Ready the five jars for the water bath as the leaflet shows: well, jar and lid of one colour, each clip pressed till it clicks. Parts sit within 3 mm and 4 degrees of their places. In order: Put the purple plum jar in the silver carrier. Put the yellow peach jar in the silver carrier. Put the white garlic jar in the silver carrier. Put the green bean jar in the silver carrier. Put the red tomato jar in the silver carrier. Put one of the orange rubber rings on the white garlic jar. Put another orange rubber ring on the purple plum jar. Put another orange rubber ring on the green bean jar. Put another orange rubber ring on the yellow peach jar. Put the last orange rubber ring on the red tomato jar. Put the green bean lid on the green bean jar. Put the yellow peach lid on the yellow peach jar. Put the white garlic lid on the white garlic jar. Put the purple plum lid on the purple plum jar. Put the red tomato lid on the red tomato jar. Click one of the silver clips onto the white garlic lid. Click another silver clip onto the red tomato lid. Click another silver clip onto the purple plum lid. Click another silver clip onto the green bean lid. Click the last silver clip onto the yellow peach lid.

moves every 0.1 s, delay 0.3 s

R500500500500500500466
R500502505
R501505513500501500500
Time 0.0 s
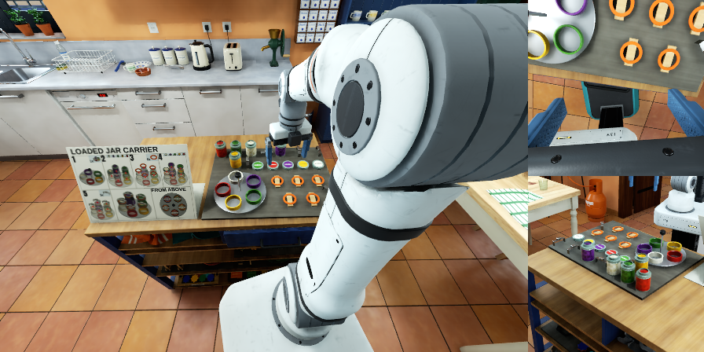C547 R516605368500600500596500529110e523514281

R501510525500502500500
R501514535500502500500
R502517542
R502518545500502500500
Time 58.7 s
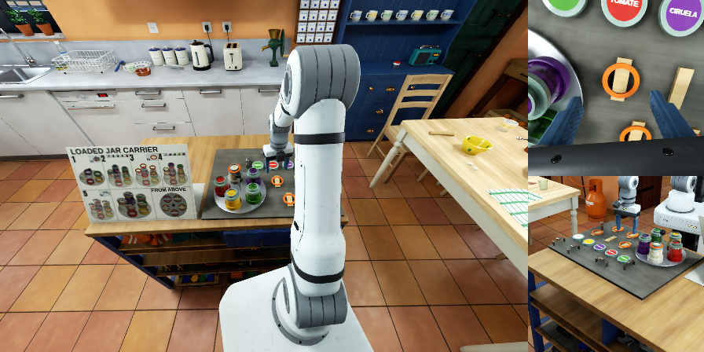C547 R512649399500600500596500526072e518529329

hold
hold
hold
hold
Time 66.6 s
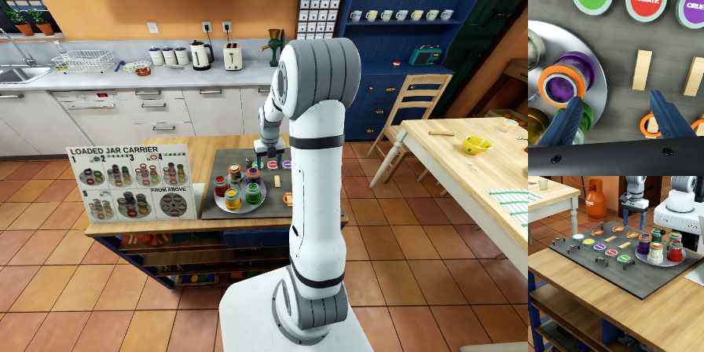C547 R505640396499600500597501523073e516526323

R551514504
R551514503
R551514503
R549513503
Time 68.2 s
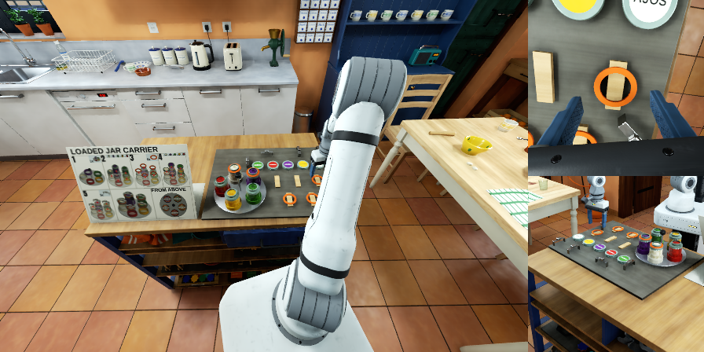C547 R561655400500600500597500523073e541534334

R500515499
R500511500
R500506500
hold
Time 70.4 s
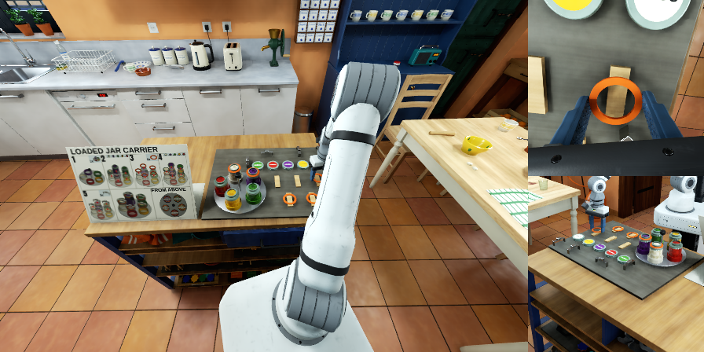C547 R560661400500600500597500523056e541537337

hold
hold
hold
R491497496
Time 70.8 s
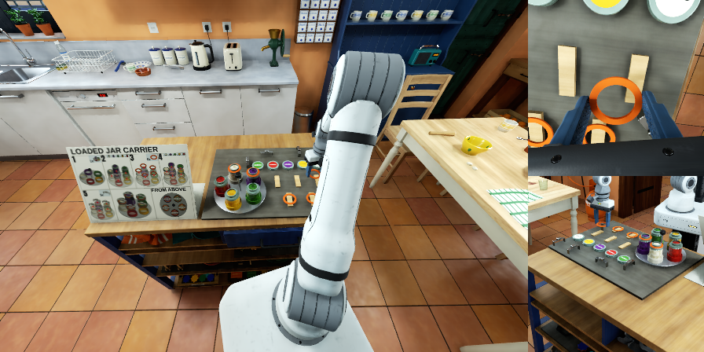C547 R553653397500600500597500523056e537532331

R481494493
R469491488
R461490485
R454488483
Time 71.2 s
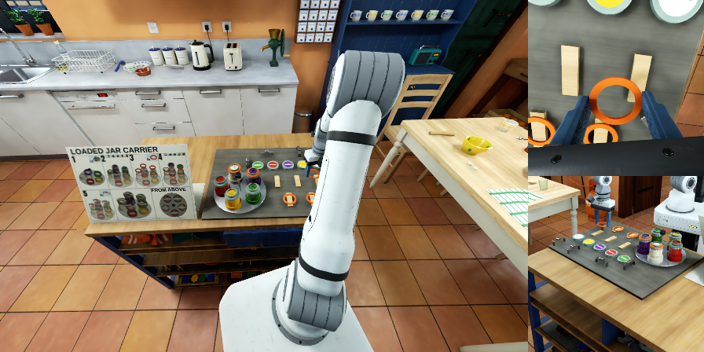C547 R552653397500600500597500523056e536531331

R451486482
R450486482
R451486482
R451486482
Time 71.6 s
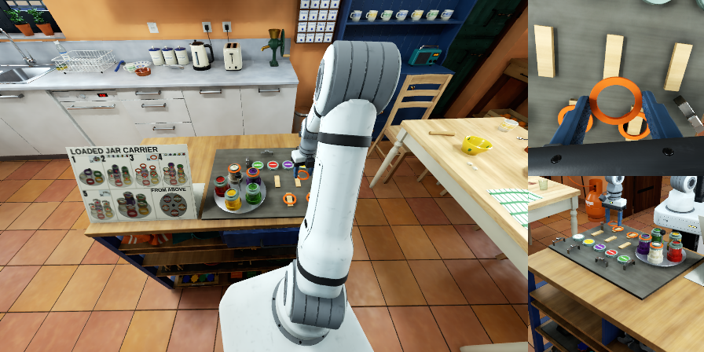C547 R536648391500600500597500523056e529526324

R450487481
R450488482
R450490482
R454493483
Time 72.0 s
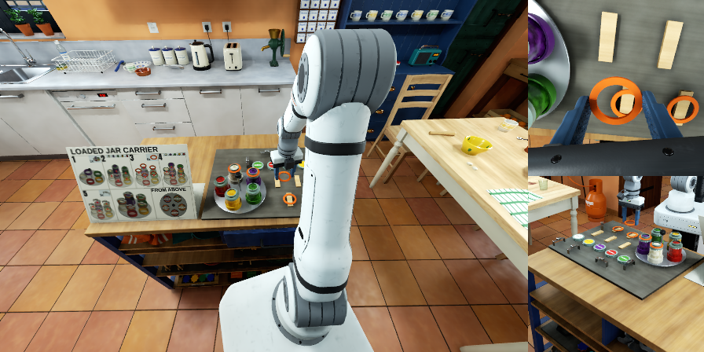C547 R516643383500600500597500523056e520522315

R459498485
R471505490
R483509494
R493507498
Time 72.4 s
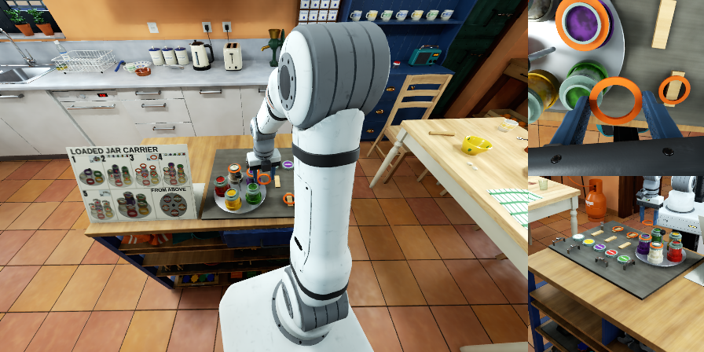C547 R496639376500600500597500523056e514520308

R497502499
hold
R500500500
R501501500
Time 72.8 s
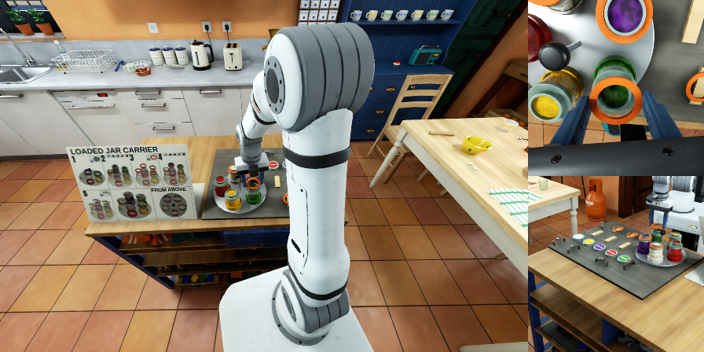C547 R487641373500600500597500523056e511520309

R500505499
R500510499
R500512499
R500510500
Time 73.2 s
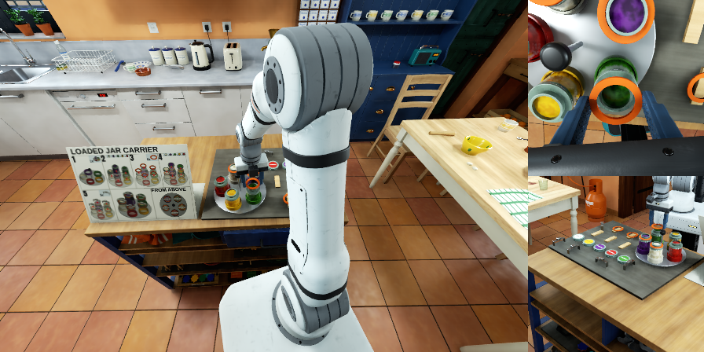C547 R487641373500600500597500523056e511520309

R500507500
R500506500
hold
hold
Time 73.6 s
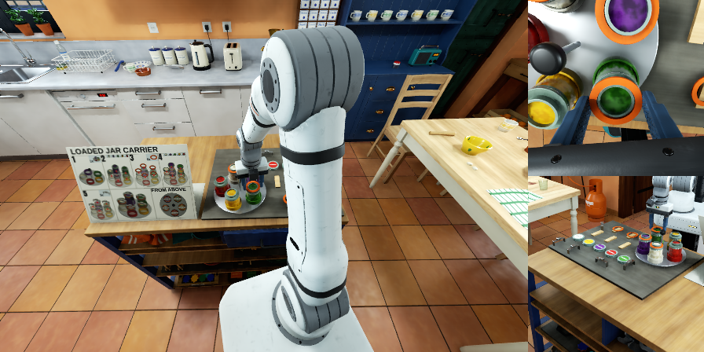C547 R487645372500600500597500523056e510521311

hold
R500500500500500500511
hold
hold
hold
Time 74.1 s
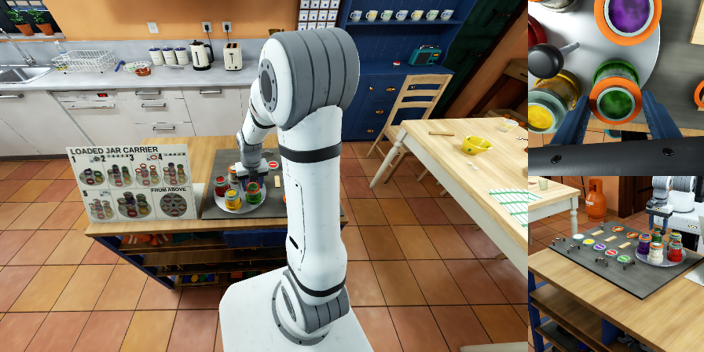C547 R487647373500600500597500523056e509522313

R500495500
R501487500
R510482499500500500506
R525482499
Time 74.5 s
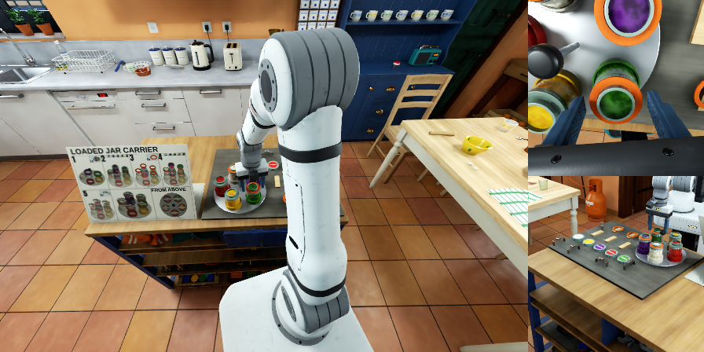C547 R487647373500600500597500523067e509522313

R540489500
R551498501
R555508500
R556514500
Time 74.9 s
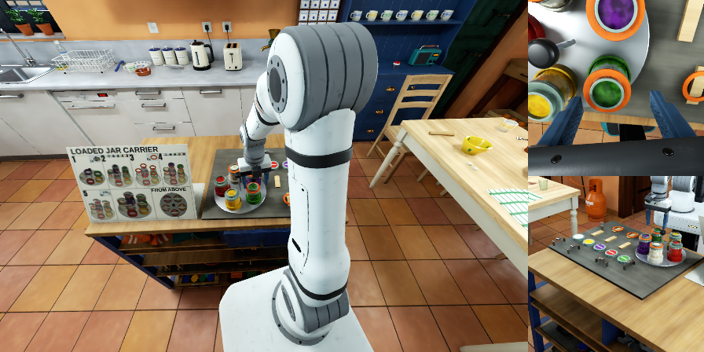C547 R491641372500600500597500523073e513520308

R549520500
R539526500
R526528500
R514524500
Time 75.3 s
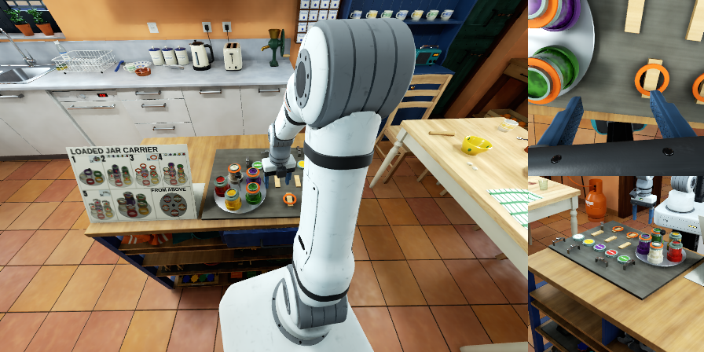C547 R513643372499600500597501523073e520519308

R505516500
hold
hold
R500500500
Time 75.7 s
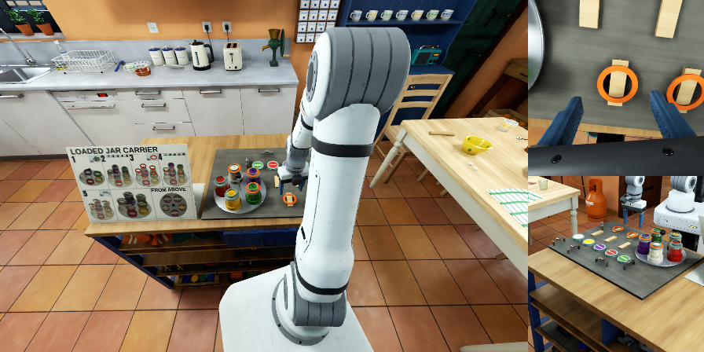C547 R525653372499600499597501523073e524522315

hold
R500505500
R500512500
R500518499
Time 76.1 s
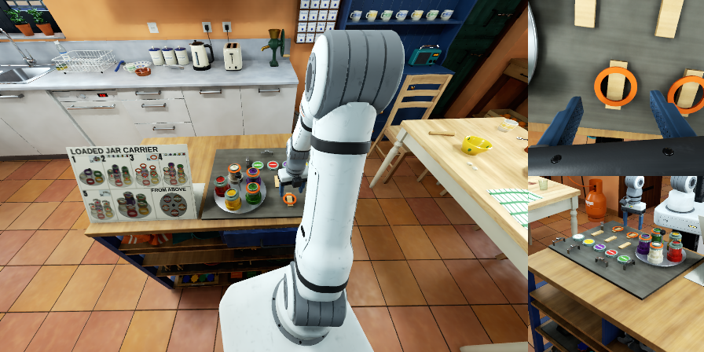C547 R525655373500600500597500523073e524523317

R500519500
R500517500
R500513500
R500509499
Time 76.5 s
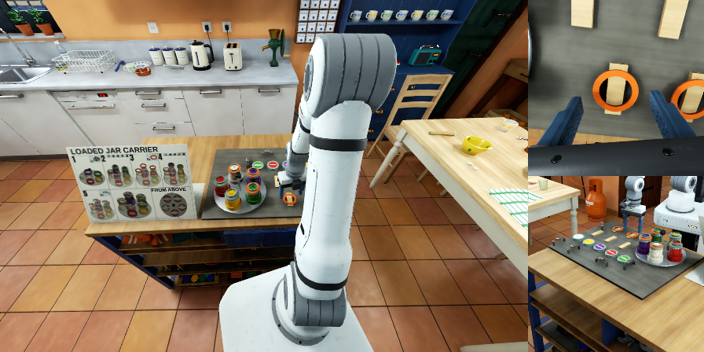C547 R525660372500600500597500523073e524524321

hold
hold
R500500500500500500481
hold
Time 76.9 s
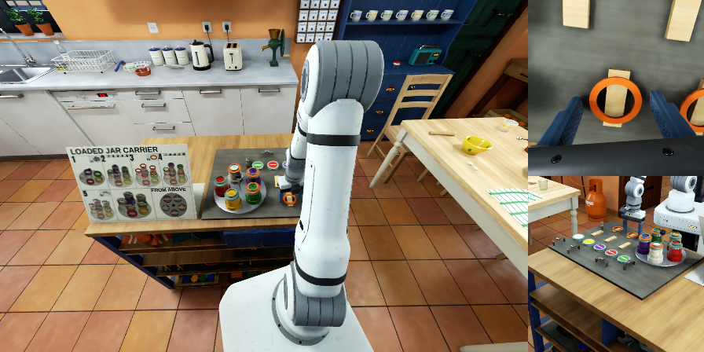C547 R525665372500600500597500523073e524527326

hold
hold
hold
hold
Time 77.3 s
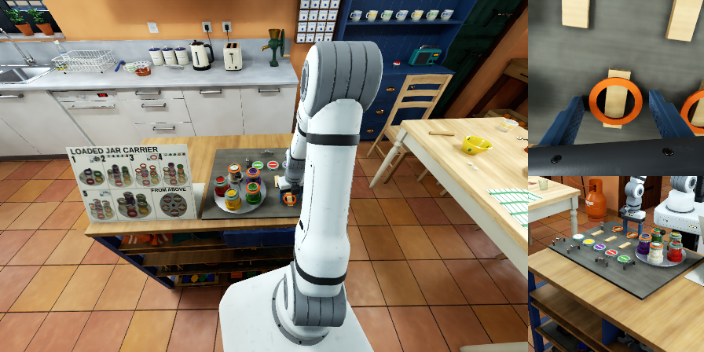C547 R525666372500600500597500523066e524527326

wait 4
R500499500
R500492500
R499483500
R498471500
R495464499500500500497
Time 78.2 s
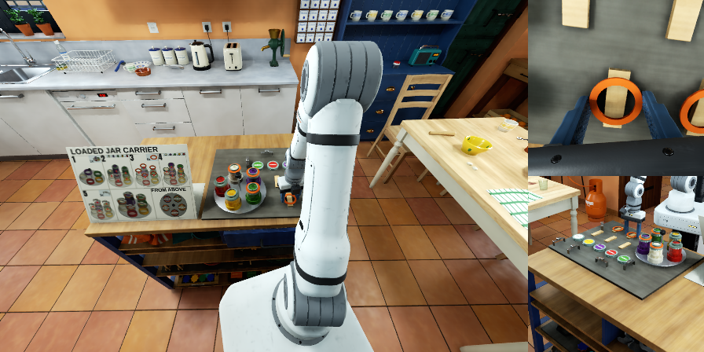C547 R525665372500600500597500523056e524527326

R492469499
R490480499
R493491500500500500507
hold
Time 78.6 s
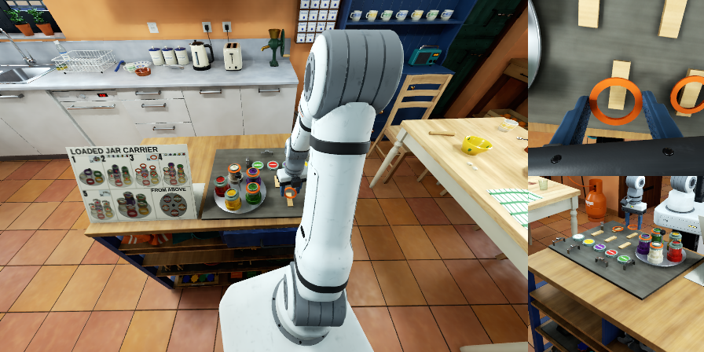C547 R524653372500600500597500523056e524522317

hold
hold
hold
hold
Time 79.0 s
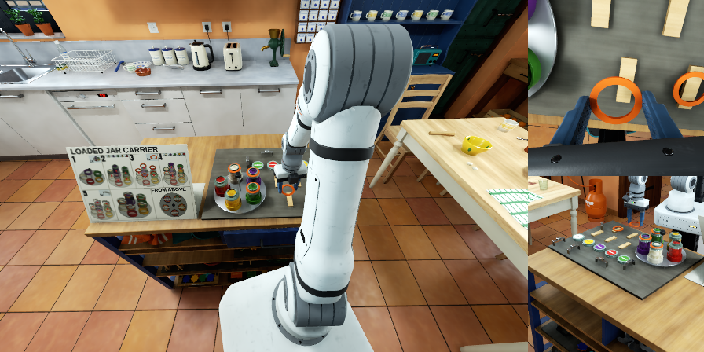C547 R521650372500600500597500523055e523521312

R496492499
R489484499
R475481497500499500500
R462483495
R454488495500499500500
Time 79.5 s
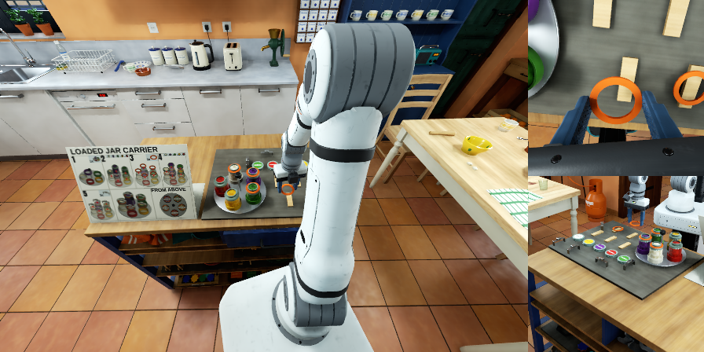C547 R520648372500600500597500523055e522520311

R452493495
R451497494
R451499494500499501500
R451500494
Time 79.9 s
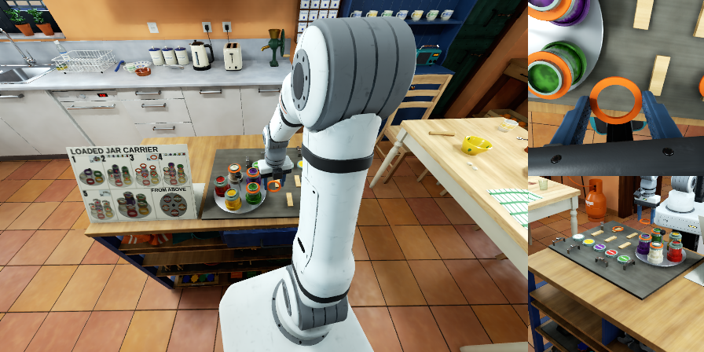C547 R505642370501600500597499524055e518518305

R451500494
R453501494
R457501495499499501500
R467501496
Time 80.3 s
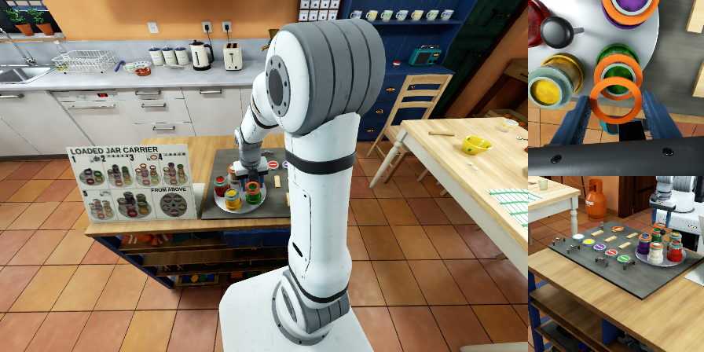C547 R484641368501600501597499525055e512519305

R477500498
R488500498
hold
hold
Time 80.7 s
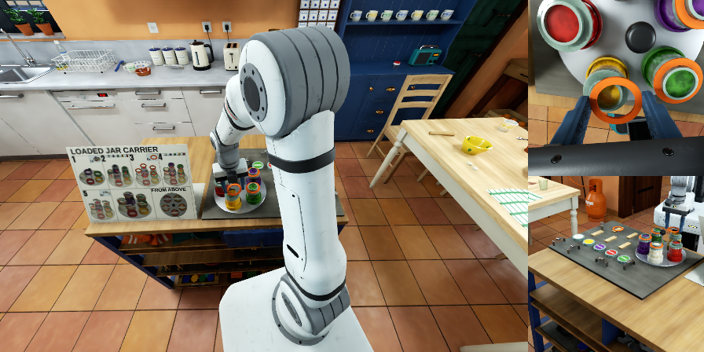C547 R469641366500600500597500526055e505521307

hold
R500505500
R500509500
R500511500
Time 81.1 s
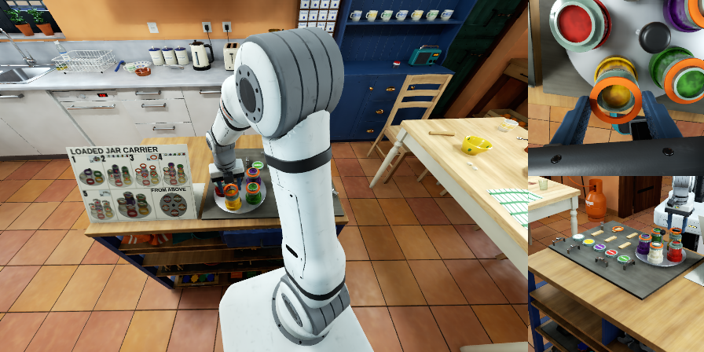C547 R466641365500600500597500526055e503521307

R501510500
R501508500
R500506500
hold
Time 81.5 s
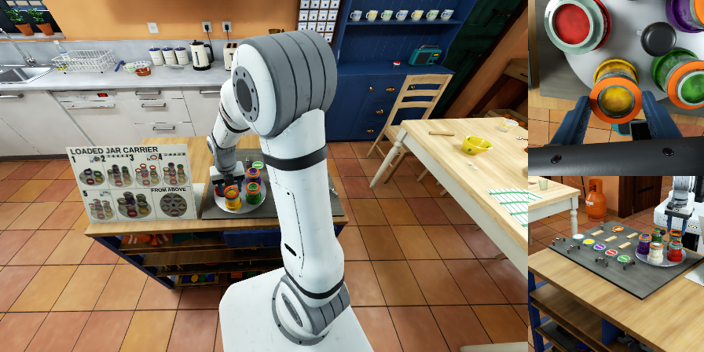C547 R466645365500600500597500526055e502522309

hold
hold
R500500500500499500514
R500500500500499500511
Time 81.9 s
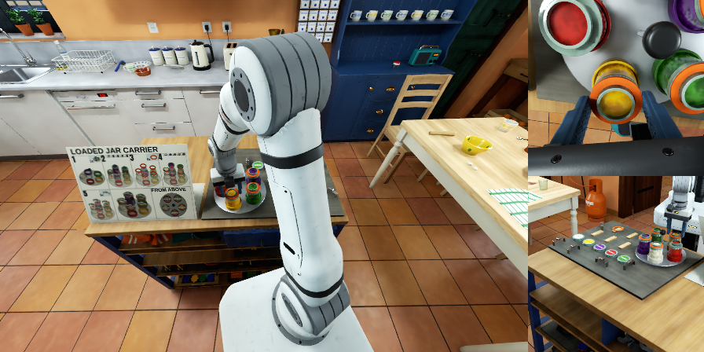C547 R467647366500600500597500526055e502523311

hold
hold
hold
hold
R500495500
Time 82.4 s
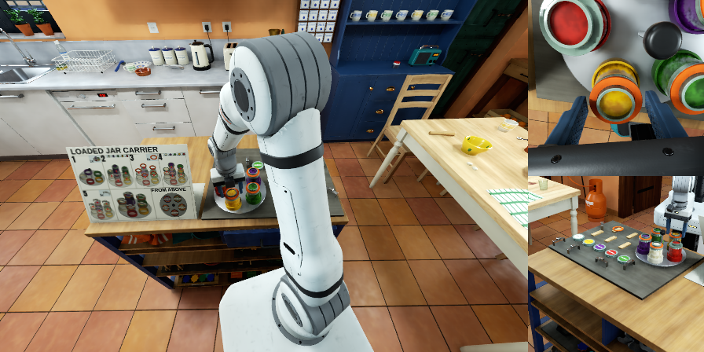C547 R467647366500600500596500527066e501523311

R501487500
R510482501500500500506
R526482502
R540488504
R548495505
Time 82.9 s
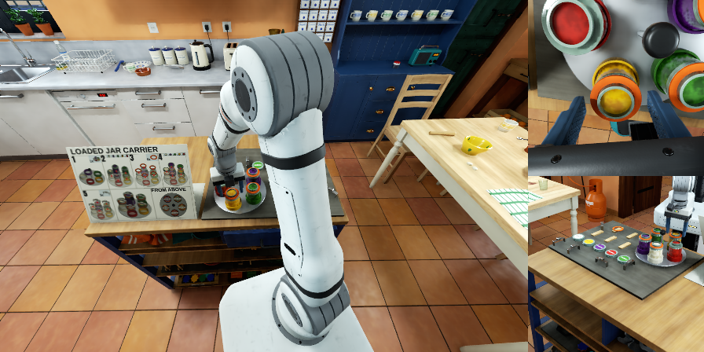C547 R467645365500600500596500527066e502522309

R552500505
R553503505
R553505505
R553506505
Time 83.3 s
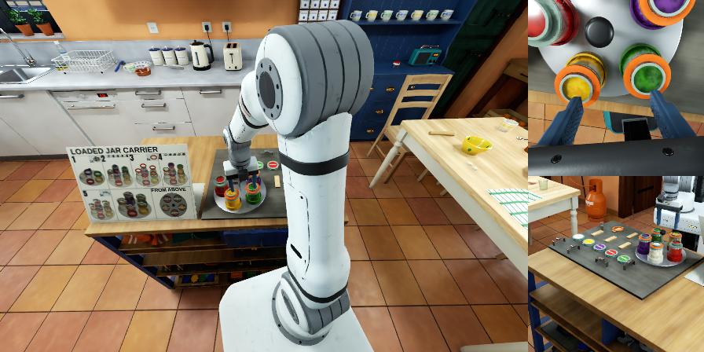C547 R481640367499600500596501527072e510519305

R553506505
R554506505
R554506505
R553507505
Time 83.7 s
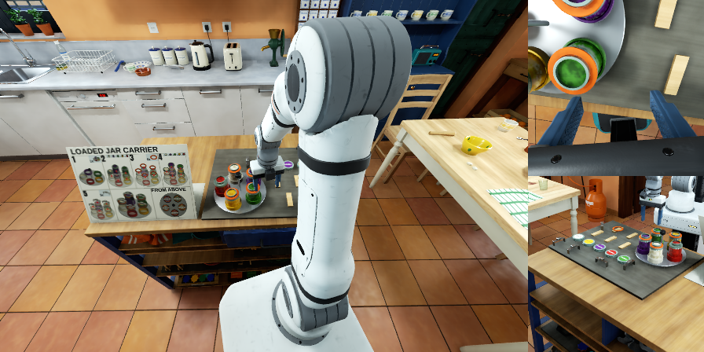C547 R503641369499600499596501527072e517518304

R553508505
R553510505
R549514505
R543519505
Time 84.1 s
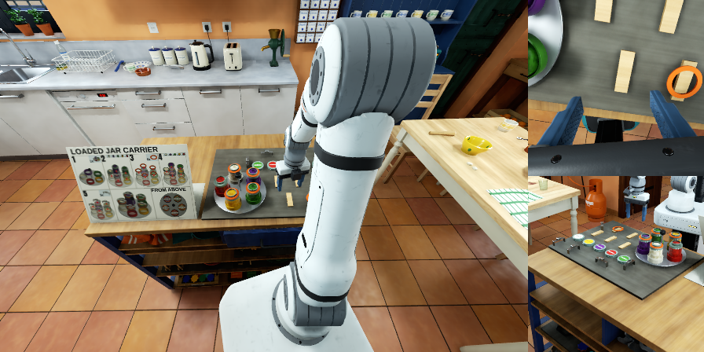C547 R525644371499600500596501527072e524519307

R532521504
R519519502
R508514501
R502507500
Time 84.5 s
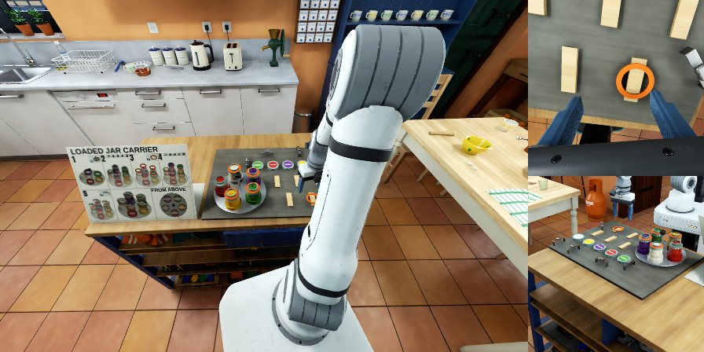C547 R545649373499600500596501527072e532521313

hold
hold
R500508500
R499516500
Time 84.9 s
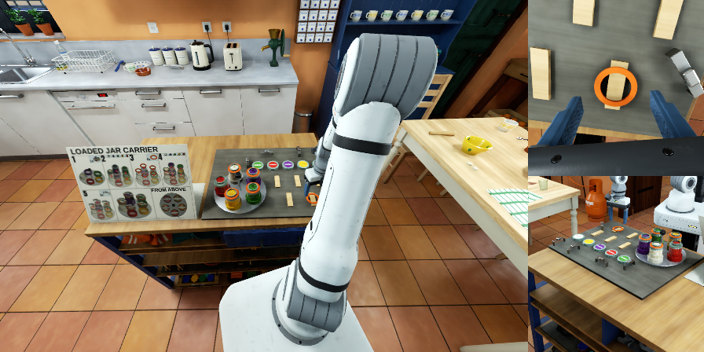C547 R550655373499600500596501527072e535524318

R499520500
R500518500
R500515499
R500511500
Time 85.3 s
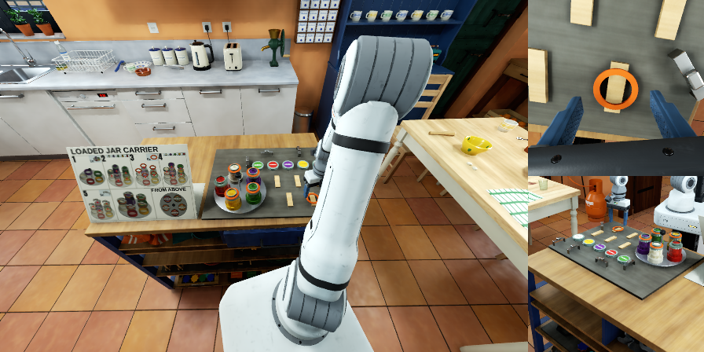C547 R550659373500600500596501527072e536525321

R500506500
hold
hold
R500500500500500499481
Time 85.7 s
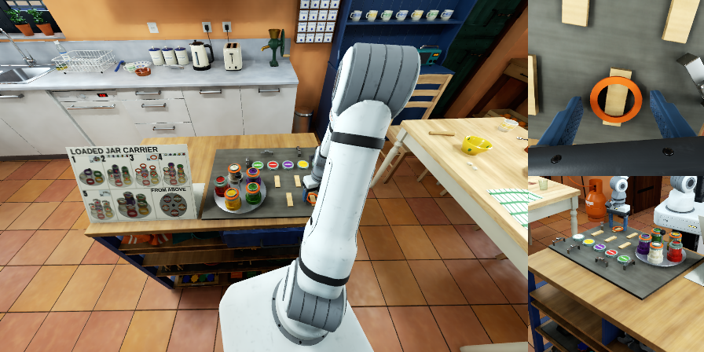C547 R550665373500600500596501527072e537528326

hold
hold
hold
hold
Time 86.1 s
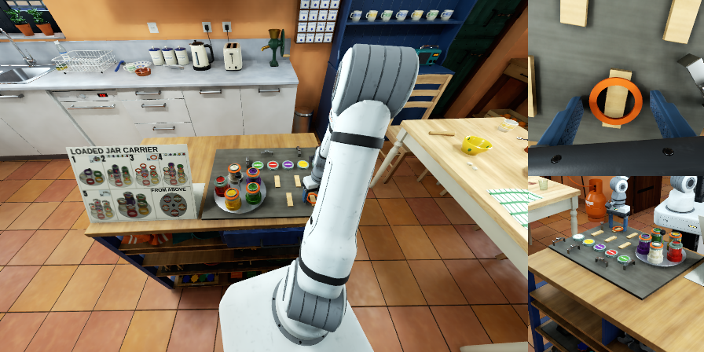C547 R550666373500600500596500527072e537528326

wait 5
R500499500
R500492500
R499484500
R492474500
